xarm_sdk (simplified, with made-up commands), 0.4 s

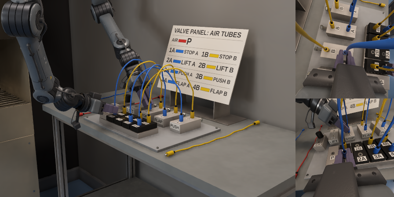R 205 -66 78, 68 64 -35, 69 -73 0, 13. L 333 31 75, 41 -44 -80, -73 -69 1, 13. Base. Camera 428 -1407 472, -6 97 -25, 100 6 -1
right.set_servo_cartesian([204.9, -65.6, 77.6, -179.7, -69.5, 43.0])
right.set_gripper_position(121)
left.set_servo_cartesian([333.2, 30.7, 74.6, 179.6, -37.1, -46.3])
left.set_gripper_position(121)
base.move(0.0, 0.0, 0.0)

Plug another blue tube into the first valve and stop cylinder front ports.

right.set_servo_cartesian([202.2, -68.3, 65.4, -179.9, -67.9, 43.2])
right.set_gripper_position(2)
left.set_servo_cartesian([330.0, 34.2, 61.8, 180.0, -35.9, -46.6])
left.set_gripper_position(2)
base.move(-0.1, 0.1, 0.0)
